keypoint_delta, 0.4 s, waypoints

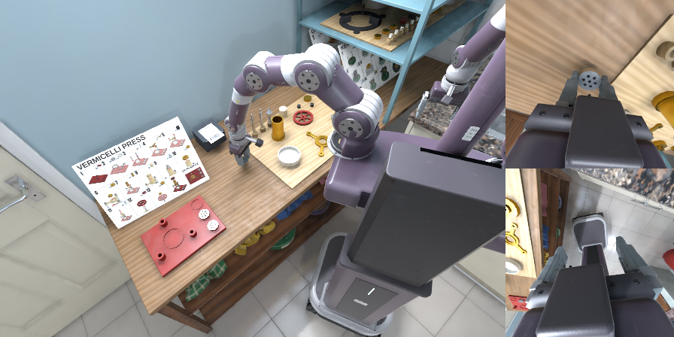R 561 704 709, 0 100 0, 91 0 -42, 94. L -144 891 734, 0 100 0, 52 0 85, 41. Base. Camera 948, -9 79 60, 99 12 0

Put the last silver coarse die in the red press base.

R500500499500500501500500501 L500500500495499491506499509 B449522499
